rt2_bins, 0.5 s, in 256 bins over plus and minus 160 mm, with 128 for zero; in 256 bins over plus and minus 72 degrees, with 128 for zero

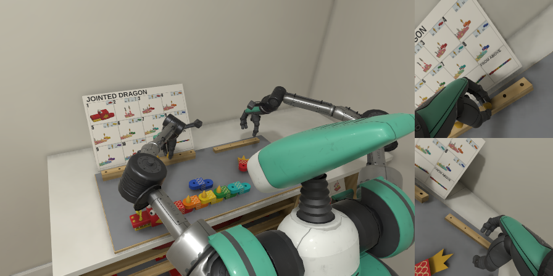R 702 -236 133, 0 1 -100, 100 5 0, 54, tips 15 12 125, 24 81 125, 6 81 125, -10 40 66, -21 39 59. L 761 110 59, 0 0 -100, -100 -1 0, 13, tips 15 -30 124, 24 -58 126, 7 -57 126, -10 -40 66, -22 -39 59. Base. Camera -129 419 726, 75 -41 -53, -45 -89 6

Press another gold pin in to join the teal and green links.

0 128 128 128 128 128 128 111 128 128 128 128 128 128 128 128 128 128 128 128 128 128 128 104 113 167 128 128 128 255 129 121 125 127 132 126 128 131 126 128 128 125 129 127 124 128 128 128
